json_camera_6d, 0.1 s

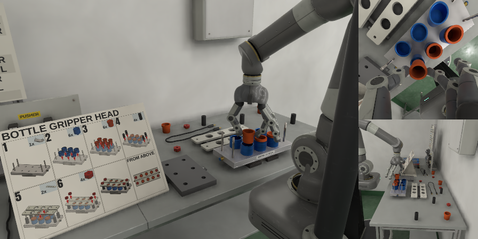R 249 42 954, 4 93 35, 96 7 -29, 39, tips 0 -32 175, 30 96 176, 0 30 178, -30 96 176. Base. Camera 524, -4 -93 -36
{"arm": {"position": [0.249, 0.042, 0.954], "rotation": [0.294, -0.348, 0.890, 0.955, 0.072, -0.287], "gripper": 0.039, "thumb": [0.000, -0.032, 0.175], "index": [0.030, 0.096, 0.176], "middle": [0.000, 0.030, 0.178], "ring": [-0.030, 0.096, 0.176]}, "base": [0.000, 0.000, 0.000]}

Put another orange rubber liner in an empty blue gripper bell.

{"arm": {"position": [0.248, 0.044, 0.955], "rotation": [0.294, -0.348, 0.890, 0.955, 0.072, -0.288], "gripper": 0.024, "thumb": [0.000, -0.024, 0.173], "index": [0.030, 0.096, 0.176], "middle": [0.000, 0.015, 0.174], "ring": [-0.030, 0.096, 0.176]}, "base": [0.000, 0.000, 0.000]}
